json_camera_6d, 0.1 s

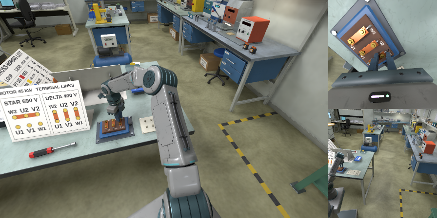R -268 53 902, 0 73 68, 26 -65 71, 21. Base. Camera 722, 0 -73 -68
{"arm": {"position": [-0.268, 0.053, 0.902], "rotation": [-0.965, -0.180, 0.192, 0.263, -0.655, 0.708], "gripper": 0.021}, "base": [0.000, 0.000, 0.000]}

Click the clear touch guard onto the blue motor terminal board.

{"arm": {"position": [-0.268, 0.050, 0.900], "rotation": [-0.965, -0.180, 0.191, 0.262, -0.655, 0.708], "gripper": 0.028}, "base": [0.000, 0.000, -0.001]}
